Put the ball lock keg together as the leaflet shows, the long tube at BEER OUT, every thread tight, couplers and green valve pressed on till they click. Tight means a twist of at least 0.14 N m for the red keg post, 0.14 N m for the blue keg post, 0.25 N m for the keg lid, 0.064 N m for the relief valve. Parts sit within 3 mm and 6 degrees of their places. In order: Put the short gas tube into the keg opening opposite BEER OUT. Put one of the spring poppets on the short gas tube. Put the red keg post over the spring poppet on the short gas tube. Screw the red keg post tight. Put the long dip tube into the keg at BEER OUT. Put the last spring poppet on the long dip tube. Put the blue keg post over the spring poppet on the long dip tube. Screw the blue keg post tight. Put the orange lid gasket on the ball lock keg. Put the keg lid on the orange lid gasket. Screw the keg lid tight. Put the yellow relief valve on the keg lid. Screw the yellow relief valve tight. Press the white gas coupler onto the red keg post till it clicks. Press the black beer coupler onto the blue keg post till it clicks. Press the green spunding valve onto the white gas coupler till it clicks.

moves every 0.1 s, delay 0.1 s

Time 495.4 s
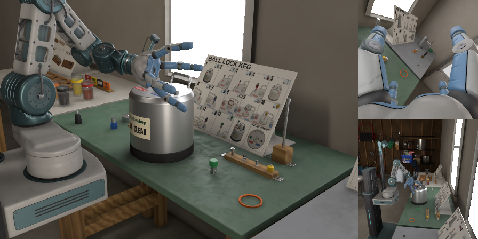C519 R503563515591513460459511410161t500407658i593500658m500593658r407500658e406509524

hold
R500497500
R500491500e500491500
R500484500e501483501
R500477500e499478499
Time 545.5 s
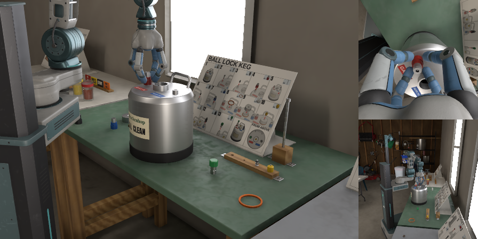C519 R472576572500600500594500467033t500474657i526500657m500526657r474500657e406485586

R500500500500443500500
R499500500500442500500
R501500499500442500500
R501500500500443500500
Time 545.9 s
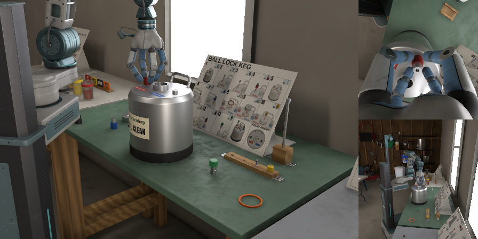C519 R472576572500600501587500549033t500474657i526500657m500526657r474500657e406486586

R499500501499443500500
R500500500499443500500
R500500500500443500500
R500500500500443500500
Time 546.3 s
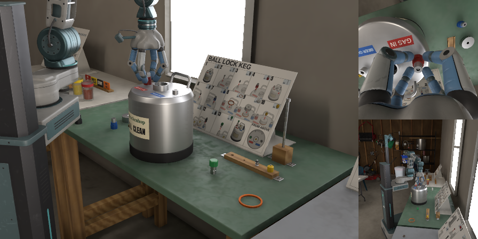C519 R472576572500600500521500598033t500474657i526500657m500526657r474500657e406486586

R500500500500443500500
R500500500500442500500
R500500500500444500500t500504500i496500500m500495500r505500500
R500500500500454500500
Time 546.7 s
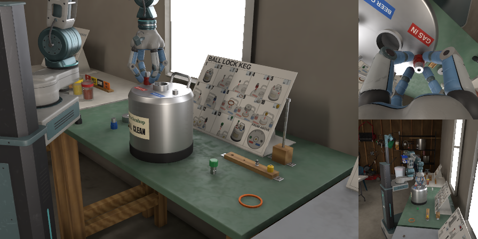C519 R472576572500600500440500580033t500474657i526500657m500526657r474500657e406485586

R500500500500466500500t500504500m500495500r505500500e498503501
R500500500500481500500t500504500i496500500m500495500r505500500
Rt500504500i501500500m500499500r505500500
Rt500504500i501500500r505500500
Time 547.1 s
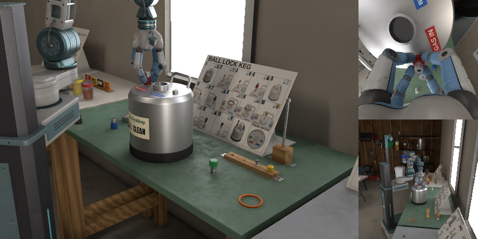C519 R472576572500600500412500548023t500479657i523500657m500521658r480500657e406486586

Rt500500499i499500500m500497499r501500500
R500500500500502499500t500504498i490500496m500488495r508500496
R500500500500514500500t500508496i484500493m500482492r514500492
R500500499500528500500t500510495i483500492m500482491r516500491
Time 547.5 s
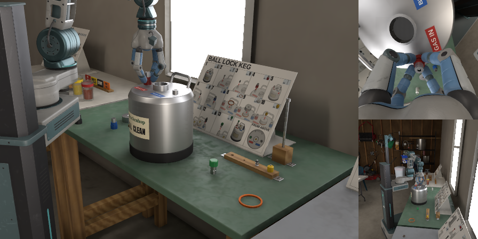C519 R472576572500600500414500551021t500481657i522500657m500520658r482500657e406486586

R500501499500542500500m500482491
R500501500500553500500t500510495i483500492m500481490r517500491
R500501500500558500500t500511494i481500490m500479488r519500489
R500501500500559500500t500512494i480500489m500478488r520500489
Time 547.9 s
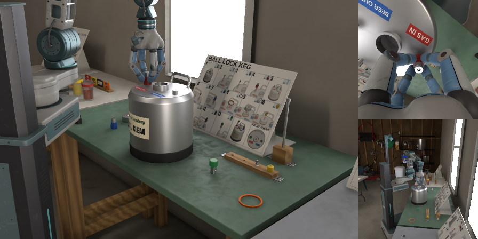C519 R472576572500600500464500593018t500482656i520500657m500519657r483500656e406486586

R500501500500559500500
R500500501500559500500
R500500501500559500500
R500501501500559500500
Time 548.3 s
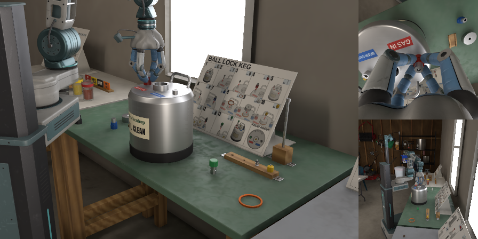C519 R472576571500600500548500588018t500482656i520500656m500518657r484500656e406486586

R500501502500558500500
R500500502500558500500
R501501502501558500500
R501501502501559500500
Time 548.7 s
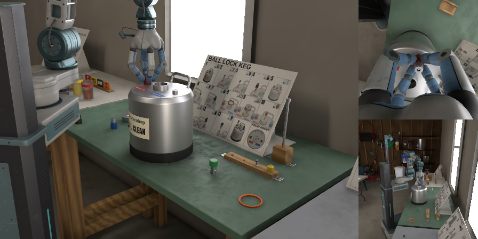C519 R472576571500600499598500520018t500482656i520500656m500518657r483500656e406486586

R501500502500559500500
R502501502500558500500
R502501502500558500500
R502501502500559499500
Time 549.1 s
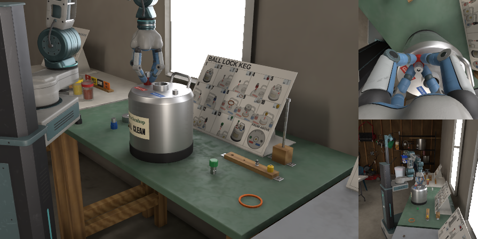C519 R471576571500600500578500438018t500482656i520500656m500518657r483500656e406486586

R502501502500559499500
R503501502501558499500
R503501502501558499500
R503501501500558499500
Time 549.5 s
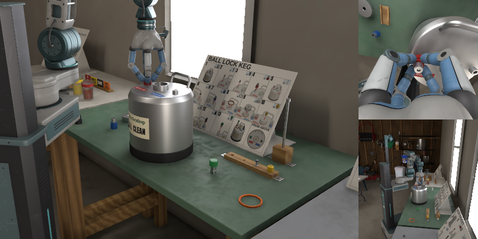C519 R471576572499600500503500400017t500482656i520500656m500518657r483500657e406486586

R503501501500559499500
R503501501500559499500
R503501500500559499500
R503501500500557499500t500509496i485500493m499484492r515500492
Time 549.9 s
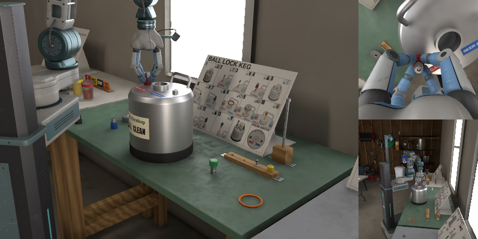C519 R471576572500600500433500426017t500482656i520500656m500518657r483500656e406486586

R502501500500547499500t500503499i495500498m500494498r505500498
R502501500500534500500t500499500i501500500m500501500r499500500
R502501499500515500500t500497500i503500500m500503500r497500500
R502501499500497499500t500496500i504500500m500504500r496500500
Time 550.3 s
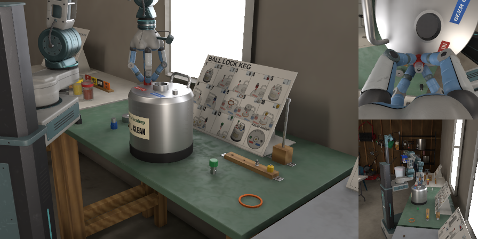C519 R472576572499600500401499488021t500481656i521500657m500520658r482500657e406486586

R501501500500479499500
R500500500500465500500i501500500m500501499
R500500500500455500500i499500500
R501500500500449500500
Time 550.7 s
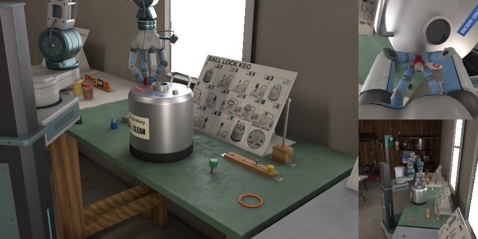C519 R472577572500600500408500462027t500477656i524500657m500524658r479500657e406486586

R500500500500446500500
R500500500500445500500
R500500500500445500500
R500500500500445500500
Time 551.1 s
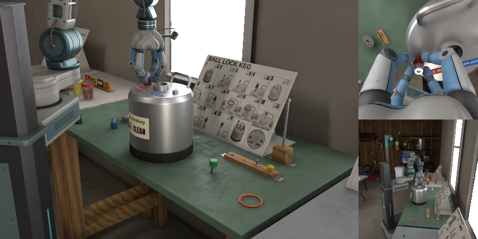C519 R472577572500600500471500404027t500477656i523500657m500523657r478500657e406486586

R500500500500445500500
R501500499500446500500r501500499
R501500499500446500500
R501500500500445500500
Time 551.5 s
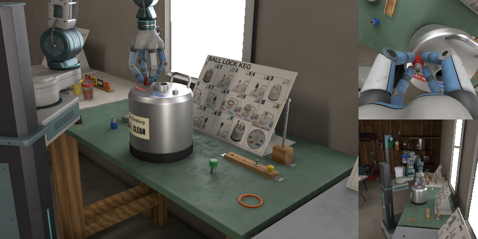C519 R472577572500600500549500413027t500477656i523500657m500523657r478500657e406486586

R500500501500445500500
R500500500500447500500t500502501i497500501m500497501r499500500
R500500500500455501500r499500501
R500500500500466501500t500503501i497500501m500496501r498500501
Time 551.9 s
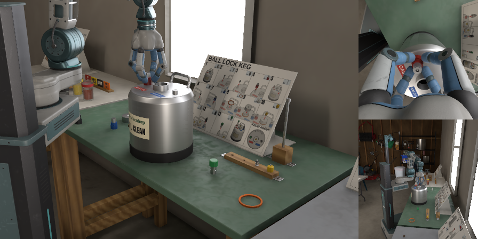C519 R472577572500600500596500473026t500478657i522500657m500522657r477500657e406485586

R500501500500482500500t500499500i495500500m500495500
R500501500500494500500i495500500m500495500
Rt500501500i499500500m500499500r501500500
Rt500508497i492500495m500491495r509500496
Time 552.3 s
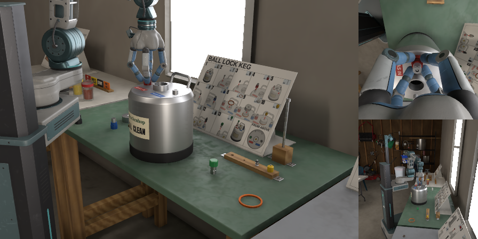C519 R472577572500600500600500497023t500477658i519500658m500519658r476500657e406485586

R500500499500503500500t500514494i483500491m500483491r518500492
R500500499500514500500t500519490i474500484m500474484r525500486
R500500499500527500500t500514493i481500490m500480489r518500491
R500501499500539500500i483500490
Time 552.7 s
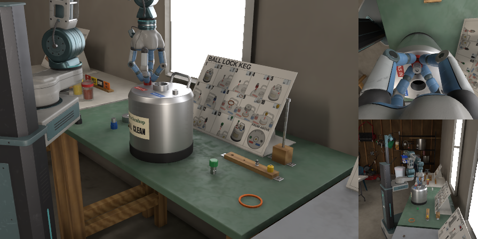C519 R472576572500600500599500483017t500480656i516500656m500517657r480500656e406485586

R500501499500546500500i482500490m500481489r518500491
R499501500500549500500t500514493i481500489m500480488r519500489
R499501500500549500500t500515493i480499489m500479488r521500489
R499501500500549500500t500515492i479499488m500477487r522500488
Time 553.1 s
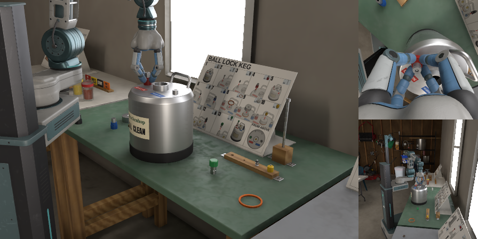C519 R472577572500600500567500426017t500480656i516500656m500517657r479500656e406486586

R499501501500549500500t500516492i478499487m500476486r523500487
R499501501500549500500t500517491i477499486m500475485r524500486
R499501501500547500500
R499501502500539500500
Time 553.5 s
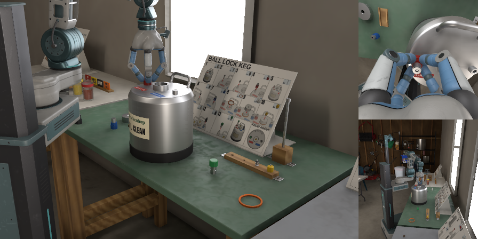C519 R472577571500600500501500400017t500481656i516500656m500517657r480500656e406486586

R499501502500530500500
R500501502500525500500
R500501503501523500500
R500500503501523500500i477499486m499475484r525499486
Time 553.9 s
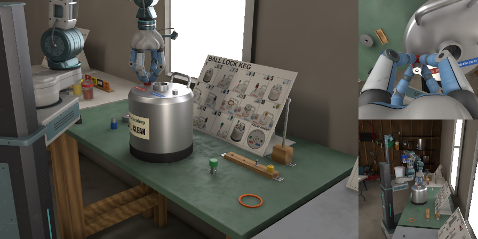C519 R472577571500600499458500409017t500481656i516500656m500517657r479500656e406486586

R500501503500524500500
R500501503500524500500
R500501503500524500500
R500501502500524500500t500515492i477499485m499473483
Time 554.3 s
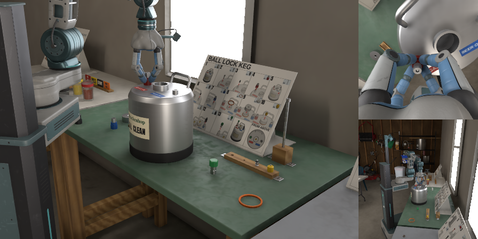C519 R472576571500600500430500428017t500482656i516500656m500517657r480500656e406486586

R500501503500524500500
R500501502501524500500
R500501503501523499500
R501501503500518499500
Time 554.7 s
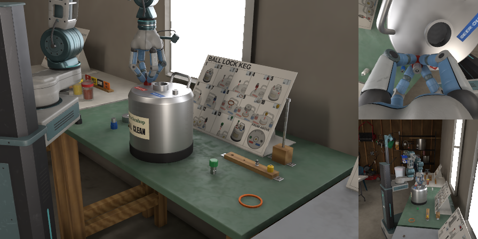C519 R472576571500600500410500456016t500482656i515500656m500517657r479500657e406486586

R501501504500512500500i478499487m499473484r526500485
R501501503500508500500i478499487m499473484
R501501503500508500500m499473484
R501501503500508500500m499473483
